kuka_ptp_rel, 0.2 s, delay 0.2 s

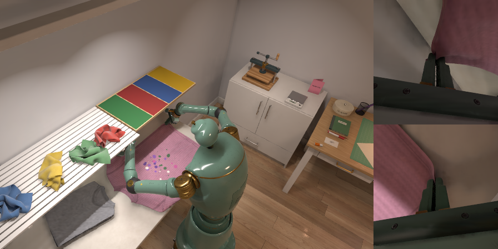R joints 79 51 -68 91 91 -71 -3, 650 -262 830, 45 28 -85, 80 -54 25, 3. L joints 77 26 -61 80 50 -93 -54, 738 217 858, 69 21 -69, -62 66 -42, 4. Torso joints 209. Base. Camera -282 897 2302, 38 -60 -70, -80 -60 8

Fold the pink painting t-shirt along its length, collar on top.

R: PTP_REL {A1 0.33, A2 1.59, A3 -0.28, A4 4.03, A5 -1.88, A6 -1.22, A7 -0.94}
R: GRIP(4.1)
L: PTP_REL {A1 -2.39, A2 2.79, A3 3.33, A4 7.25, A5 2.10, A6 -3.14, A7 7.61}
L: GRIP(5.7)
